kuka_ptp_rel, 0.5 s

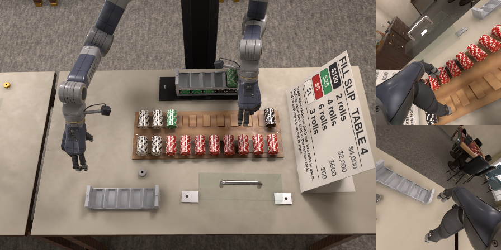R joints 45 47 -39 72 28 -71 2, 614 -385 151, 0 0 -100, 99 -14 0, 90, tips 14 -6 124, 24 99 126, 6 99 125, -10 40 66, -21 39 59. L joints -11 4 0 116 -7 -84 10, 440 146 123, 0 0 -100, -100 -1 0, 82, tips 15 2 125, 24 -95 125, 6 -95 125, -10 -41 66, -22 -39 59. Torso joints 683. Base. Camera 1061 -5 1303, -43 -3 -90, -1 100 -3

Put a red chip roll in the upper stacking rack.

R: PTP_REL {A1 0.09, A2 -0.06, A3 0.00, A4 0.20, A5 -0.01, A6 -0.09, A7 0.00}
R: GRIP(90.1)
L: PTP_REL {A1 2.98, A2 11.48, A3 2.09, A4 -17.36, A5 2.94, A6 6.01, A7 -3.98}
